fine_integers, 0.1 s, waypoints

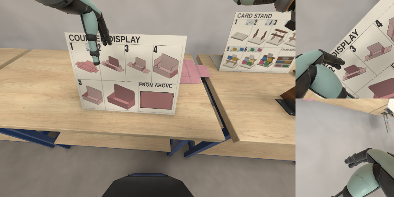R 638 -281 1239, 94 -12 32, 22 93 -29, 81, tips 13 -10 103, 18 89 104, 3 90 105. L 460 114 1133, 0 0 -100, -100 0 0, 81, tips 13 10 103, 18 -89 104, 3 -90 105. Base. Head 0 37. Camera 210 -1 1252, 62 0 -79, 0 -100 0
63780,-28109,123949,-1145,12462,-3835,8060,1273,-1037,10330,1776,8899,10427,342,8965,10527,45963,11393,113252,22219,-22199,-29,8060,1269,1033,10331,1784,-8904,10426,339,-8953,10524,0,0,0,16,6490

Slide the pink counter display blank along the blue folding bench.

62377,-29744,106037,6855,23114,1564,8060,1258,-1031,10331,1784,8896,10429,337,8960,10529,45993,11412,113239,22220,-22198,-14,8060,1269,1033,10331,1784,-8904,10426,339,-8953,10524,-1,0,0,81,6497
